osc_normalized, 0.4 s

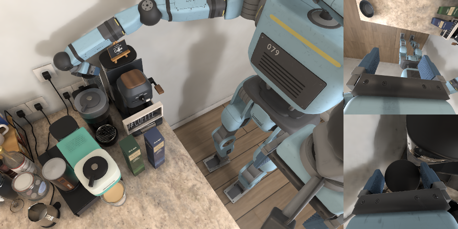R 710 -580 275, -51 -35 -79, -57 82 0, 86. L 578 299 729, 0 0 -100, 0 -100 0, 94. Camera 787 286 1076, -30 -46 -84, -86 52 2

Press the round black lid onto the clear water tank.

[-0.006, -0.005, -0.055, 0.000, 0.000, 0.000, -0.51, 0.000, 0.000, 0.000, 0.000, 0.000, 0.000, -1.00]
